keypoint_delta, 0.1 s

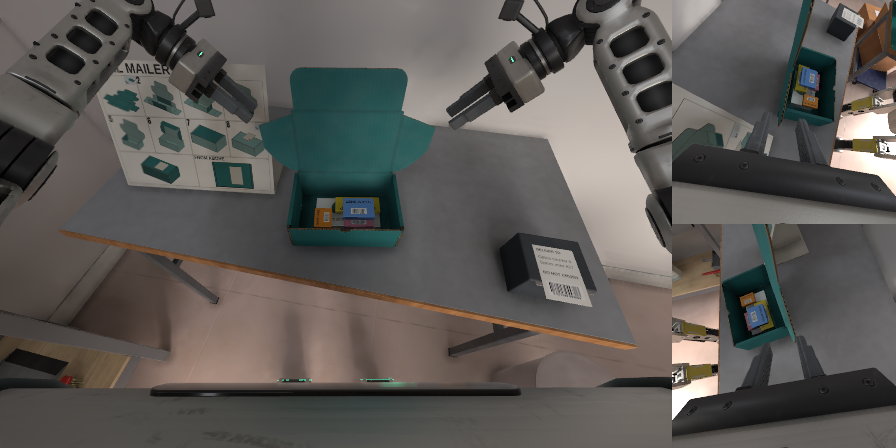R 230 274 436, -62 78 8, 16 3 99, 35. L -177 280 464, 67 74 -6, -1 -7 -100, 35. Base. Head 0 56. Camera 520, 0 83 56, 100 0 0

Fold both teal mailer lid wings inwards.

R500508531497490478485495479 L500500500499500500499500500 B500500500
